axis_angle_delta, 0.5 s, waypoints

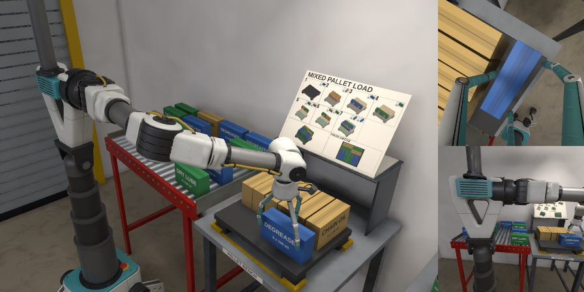R 294 -777 918, 15 -3 -99, -98 14 -15, 131, tips 0 -41 203, 76 41 200, -76 43 200. Base. Camera -514 -1198 1674, 67 59 -46, 66 -75 0

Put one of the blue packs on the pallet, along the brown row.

position: 0.5 -0.1 0.7; rotation: -0.11 -0.99 0.00 23.9; gripper: 13.1; thumb: 0.0 0.0 0.0; index: 0.0 0.2 0.0; middle: 0.0 0.1 0.0
base: 0.0 0.0 0.0
